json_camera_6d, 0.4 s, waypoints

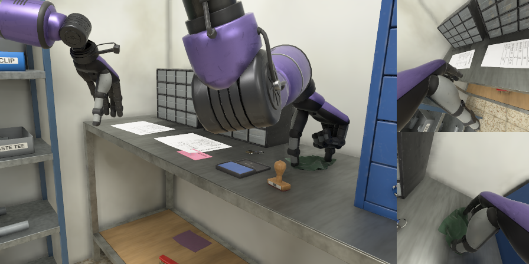R 384 87 1024, -2 97 23, 93 -7 37, 75, tips 27 13 217, 26 152 219, 11 76 130, -17 70 116, -38 68 105. L -350 -64 1174, -1 98 22, -11 21 -97, 168, tips 26 19 216, 37 -182 218, 7 -183 219, -22 -184 213, -49 -181 180. Camera 1207, 1 -98 -22
{"right": {"position": [0.384, 0.087, 1.024], "rotation": [-0.374, -0.216, 0.902, 0.927, -0.070, 0.368], "gripper": 0.075, "thumb": [0.027, 0.013, 0.217], "index": [0.026, 0.152, 0.219], "middle": [0.011, 0.076, 0.130], "ring": [-0.017, 0.070, 0.116], "little": [-0.038, 0.068, 0.105]}, "left": {"position": [-0.350, -0.064, 1.174], "rotation": [0.994, 0.037, -0.108, -0.113, 0.214, -0.970], "gripper": 0.168, "thumb": [0.026, 0.019, 0.216], "index": [0.037, -0.182, 0.218], "middle": [0.007, -0.183, 0.219], "ring": [-0.022, -0.184, 0.213], "little": [-0.049, -0.181, 0.180]}}

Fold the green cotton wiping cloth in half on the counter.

{"right": {"position": [0.387, 0.093, 1.018], "rotation": [-0.350, -0.217, 0.911, 0.936, -0.059, 0.346], "gripper": 0.082, "thumb": [0.026, 0.009, 0.218], "index": [0.026, 0.156, 0.219], "middle": [0.010, 0.076, 0.130], "ring": [-0.018, 0.070, 0.116], "little": [-0.037, 0.068, 0.105]}, "left": {"position": [-0.349, -0.063, 1.174], "rotation": [0.993, 0.038, -0.108, -0.113, 0.215, -0.970], "gripper": 0.168, "thumb": [0.026, 0.019, 0.216], "index": [0.037, -0.182, 0.218], "middle": [0.007, -0.183, 0.219], "ring": [-0.022, -0.184, 0.213], "little": [-0.049, -0.181, 0.180]}}
